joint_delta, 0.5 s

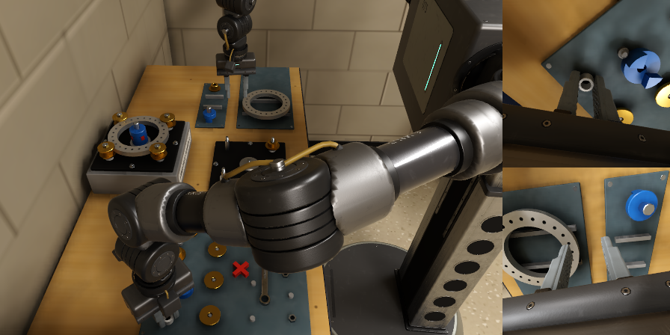R joints 99 33 -117 96 -67 5 -128, 540 -271 74, 0 0 -100, 98 18 0, 40. L joints 93 38 -124 71 -60 12 81, 589 412 16, 0 0 -100, -71 -70 0, 19. Torso joints 728. Base. Camera 399 752 727, 7 -73 -68, -100 -10 0

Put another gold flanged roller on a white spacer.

R492513463307511570348500 L500500500499500500500481
